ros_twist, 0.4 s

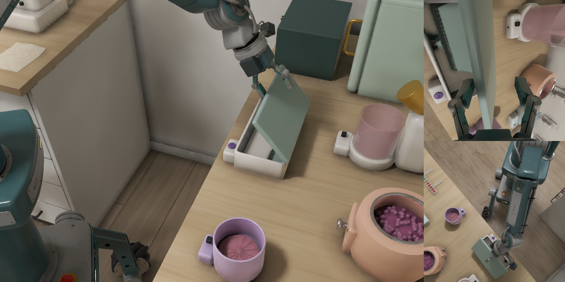R 663 1 148, 47 -30 -83, 70 -44 56, 52. Camera 390 -708 730, 13 71 -70, 98 -20 -2

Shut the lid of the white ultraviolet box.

twist: {linear: {x: -0.076, y: 0.051, z: -0.086}, angular: {x: 0.00, y: 0.00, z: 0.00}}
gripper: {position: 0.052}
